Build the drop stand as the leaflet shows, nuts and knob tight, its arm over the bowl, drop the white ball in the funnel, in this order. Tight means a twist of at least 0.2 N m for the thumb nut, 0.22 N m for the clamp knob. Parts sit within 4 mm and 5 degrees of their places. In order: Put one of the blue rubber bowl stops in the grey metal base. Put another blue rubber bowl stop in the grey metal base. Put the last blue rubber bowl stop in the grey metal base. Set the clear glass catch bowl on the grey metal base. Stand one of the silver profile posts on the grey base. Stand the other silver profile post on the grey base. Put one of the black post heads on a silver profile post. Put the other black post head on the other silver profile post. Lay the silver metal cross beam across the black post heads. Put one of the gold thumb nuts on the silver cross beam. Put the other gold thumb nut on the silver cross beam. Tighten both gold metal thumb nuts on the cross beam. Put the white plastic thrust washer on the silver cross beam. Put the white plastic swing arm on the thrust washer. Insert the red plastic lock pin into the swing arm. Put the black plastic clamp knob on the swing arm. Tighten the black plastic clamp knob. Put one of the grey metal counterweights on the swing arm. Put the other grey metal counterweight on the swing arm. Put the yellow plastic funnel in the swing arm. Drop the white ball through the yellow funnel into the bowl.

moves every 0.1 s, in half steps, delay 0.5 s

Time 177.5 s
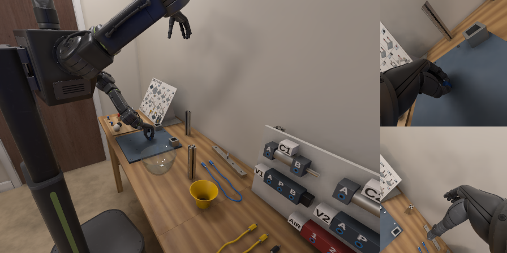C526 R485501492500600500570500572080t513490603i518589604m503589605r489590602l476588586e483473402 L441640500506600507432509427006t513471604i520452606m504453605r491464547l482465542e375562527

L498496498
L498492498
L498490500
Lt500490497i498509497
hold
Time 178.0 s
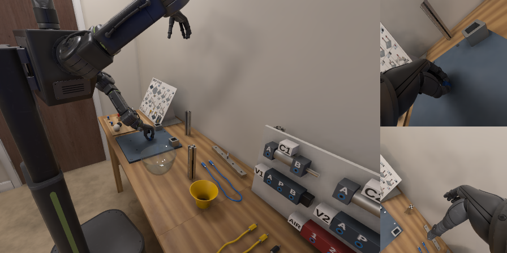C526 R485501492500600500570500572080t513490603i518589604m503589605r489590602l476588586e483473402 L441641500506600507432509427006t513471604i520452606m504453605r491464547l482465542e375563526

hold
L497492497t500495498i499504498m500502499
Lt501500500i501500500m500501500e505492503
Lt500501500i500499500m500499500
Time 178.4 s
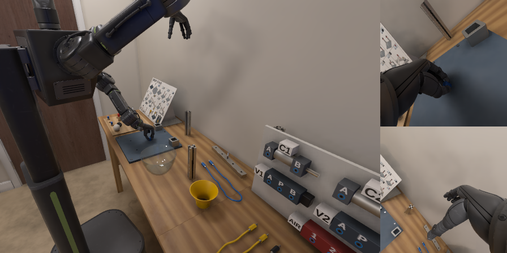C526 R485501492500600500570500572080t513490603i518589604m503589605r489590602l476588586e483473402 L441641500505600507432509427006t513471604i520452606m504452605r491464547l482465542e375563526

Lt500502500i500499500m500499500
Lt500502500i499498500m500498499
Lt500503500i500498499m500498499
Lt500508500i500490499m500491499r500500501l500501503
Lt500507500i500490499m501489499r500502505
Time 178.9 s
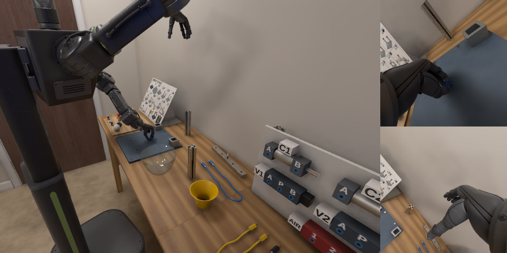C526 R485501492500600500570500572080t513490603i518589604m503589605r489590602l476588586e483473402 L441640500506600507432509427008t513472604i520451606m504451606r491464547l482465542e375562526

Li500493500m501492500r500501504l501502505
Li500498500m501498500l500501502
Lr500501503l500500501
Ll500500501
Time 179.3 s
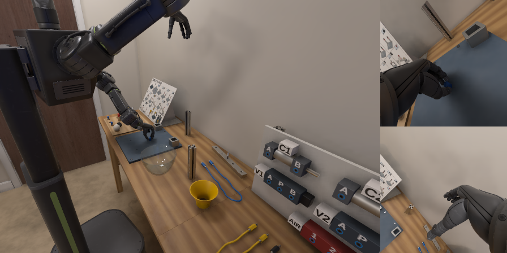C526 R485501492500600500570500572080t513490603i518589604m503589605r489590602l476588586e483473402 L441640500506600507432509427013t513474604i519449606m504449605r491464547l482465542e375562527

L498496500r500501503
L498488502l501500501
L493474505l501500501
L483458513r500500501l501500501
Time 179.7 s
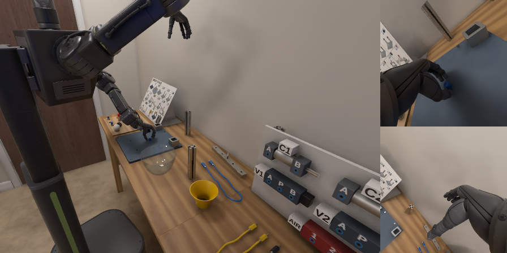C526 R485501492500600500570500572080t513490603i518589604m503589605r489590602l476588586e483473402 L441640500506600507432509427029t512481604i520440605m505440605r491465552l482467547e375562527

L464448525498500502500l500500501
L437448544l500500502e444456557
L413456561498500502500e420450564
L390468572498500502500e398448564
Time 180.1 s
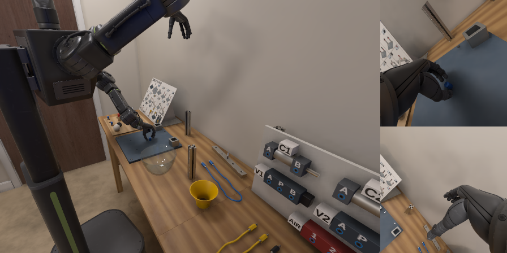C526 R485501492500600500570500572080t513490603i518589604m503589605r489590602l476588586e483473402 L441639500506600507432509427029t512481604i520440605m505440605r491467555l482467548e375562527

L380478578497500503500e381450556
L376484579497500503500e373448546
L376488579497500503500e370446535
L378490580497500503500e370442525
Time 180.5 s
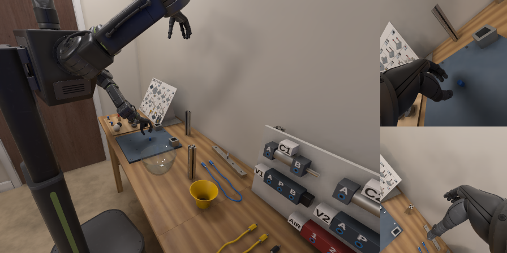C526 R485501492500600500570500572080t513490603i518589604m503589605r489590602l476588586e483473402 L436632503505600507432508427029t512481604i520440605m505440605r491467555l482467549e370557533

L378492582497500503500e368440514
L378492582497500503500e357444497
L376490581497500503500e352448482
L376488581497500503500e359444471
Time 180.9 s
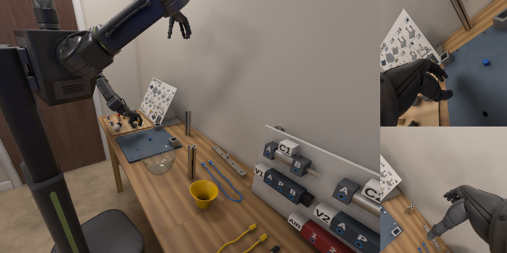C526 R485501492500600500570500572080t513490603i518589604m503589605r489590602l476588586e483473402 L416628517504600505432506427029t512481604i520440605m505440605r491467556l482467550e353549542

L376490579
L379492578498500502500
L388506572498500502500
L404522563497498503500
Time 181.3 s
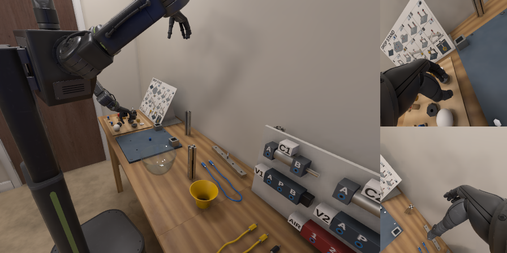C526 R485501492500600500570500572080t513490603i518589604m503589605r489590602l476588586e483473402 L396626531502600503432504427029t512481604i520440605m505440605r491467556l482467550e330540545

L429536546
L455538527
L477528513
L491516504500500500500
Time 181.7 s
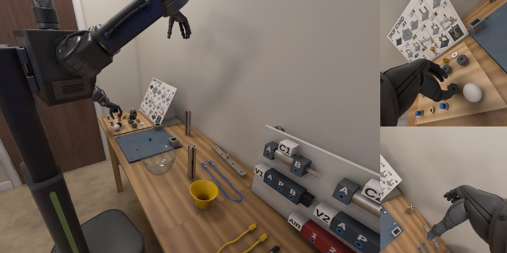C526 R484501492500600500570500572080t513490603i518589604m503589605r489590602l476588586e483473402 L376625544501600501432502427029t512481604i520440605m505440605r491467556l482467550e308531540

hold
hold
hold
hold
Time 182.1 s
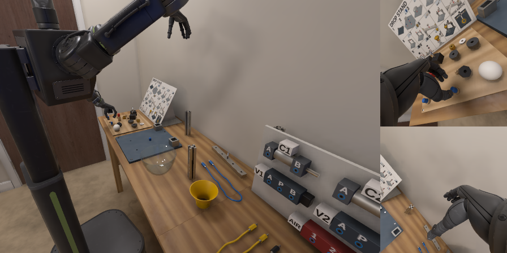C526 R484501492500600500570500572080t513490603i518589604m503589605r489590602l476588586e483473402 L365630552500600500432500427029t512481604i520440605m505440605r491467556l482467550e301528536

hold
hold
L501498496
hold
L501498496
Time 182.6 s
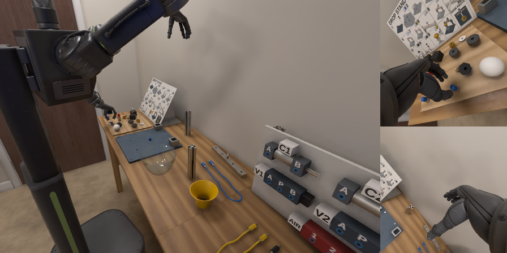C526 R485501492500600500570500572080t513490603i518589604m503589605r489590602l476588586e483473402 L364632552500600500432500427029t512481604i520440605m505440605r491467556l482467550e302529536

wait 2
L500508498
L500518500
L500532500
L500538500
L500534498
L498524500
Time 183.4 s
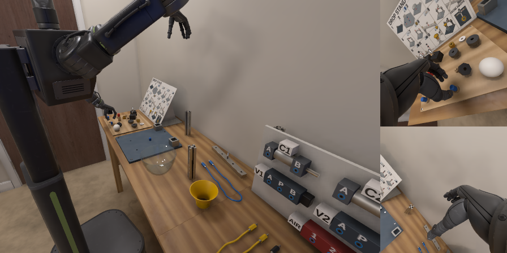C526 R485501492500600500570500572080t513490603i518589604m503589605r489590602l476588586e483473402 L364632552500600500432500427029t512481604i520440605m505440605r491467556l482467550e302529537

L498514498
L498506498
hold
hold
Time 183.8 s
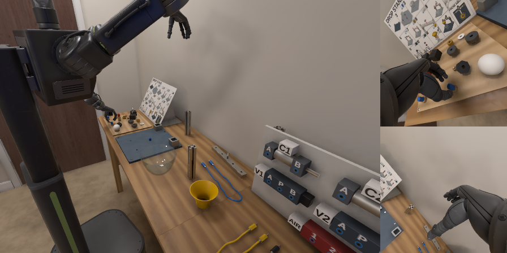C526 R485501492500600500570500572080t513490603i518589604m503589605r489590602l476588586e483473402 L365636552500600500432500427029t512481604i520440605m505440605r491467556l482467550e304532537

Lt500497500i500502500m500502500
Lt500495500i500505500m500504500
hold
Lt500496500i500505500m500504500
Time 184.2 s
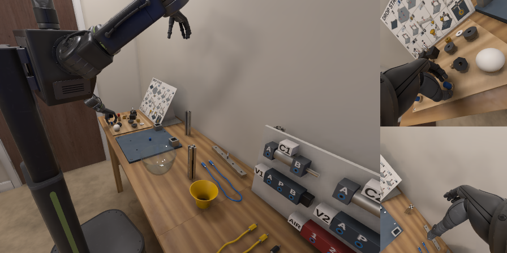C526 R485501492500600500570500572080t513490603i518589604m503589605r489590602l476588586e483473402 L365640552500600500432500427029t512481604i520440605m505440605r491467556l482467550e306534538

Lt500496500i500505500m500504500
Li500505500m500504500
Lt500496500i500505500m500504500
Lt500496500i500505500m500504500
Lt500496500i500505500m500504500
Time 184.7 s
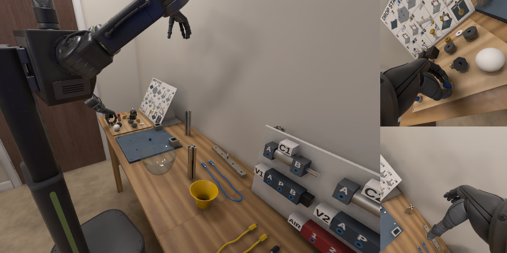C526 R485501492500600500570500572080t513490603i518589604m503589605r489590602l476588586e483473402 L365640552500600500432500427021t512477604i520444605m505443605r491467556l482467550e306534538

Lt500501500i500501500m500504500
Lt500496499i500502499m500501500
Lt501491497i499504498m500502498r500499498l500500499
Lt501486496i499506498m499503498r500500497l501500498
